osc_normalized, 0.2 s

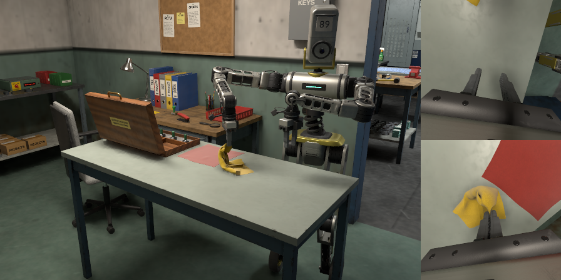R 404 -324 115, 0 0 -100, -79 -61 0, 2. L 417 -18 162, -1 0 -100, -93 38 0, 40. Base. Camera 1953 413 680, -84 -45 -30, -47 88 -1

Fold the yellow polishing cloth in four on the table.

[0.011, -0.006, 0.001, 0.000, 0.001, 0.036, 0.98, 0.000, 0.000, 0.000, 0.000, 0.000, 0.000, 0.27, 0.000, 0.000, 0.000]
